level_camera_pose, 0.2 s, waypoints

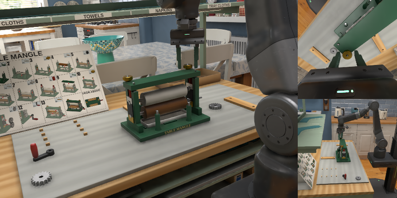R 121 206 950, 0 100 1, -99 0 11, 44. Base. Camera 1184, -2 32 95, 100 7 0
R530551488500600501401500511044 B500500500

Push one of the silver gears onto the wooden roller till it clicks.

R531546488500600501400499510047 B500499500
